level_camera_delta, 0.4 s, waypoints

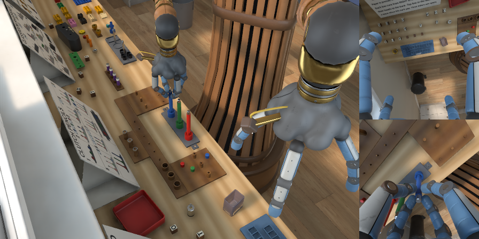R -53 883 1004, 0 100 1, 87 0 49, 20, tips 0 -20 179, 19 -1 179, 0 20 178, -20 0 179. L 203 540 405, 0 100 0, -89 0 45, 195, tips 0 110 179, 110 0 179, 0 -110 179, -110 0 179. Camera 1020, -1 72 70, 100 2 0

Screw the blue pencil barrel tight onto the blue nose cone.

R499500500499423500490t500506500i495501500m500495501r505500500 L500500500
